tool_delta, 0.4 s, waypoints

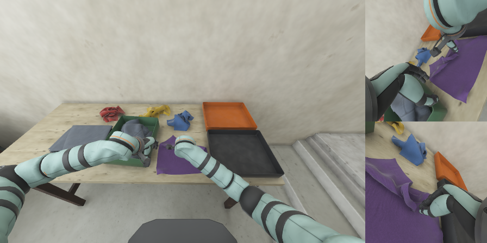R 40 578 349, -3 100 -5, 48 5 88, 0, tips 12 35 105, 18 42 106, 4 43 105. L -136 476 291, 0 100 0, -34 0 -94, 42, tips 13 -12 104, 18 -67 105, 4 -67 105. Base. Head 0 40. Camera 1429, 0 70 71, 100 0 0

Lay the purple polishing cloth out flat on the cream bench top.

R517507498494501522535t502480500i500521500m500520500 L500500500500500500501t500500501i500500500 B500500500
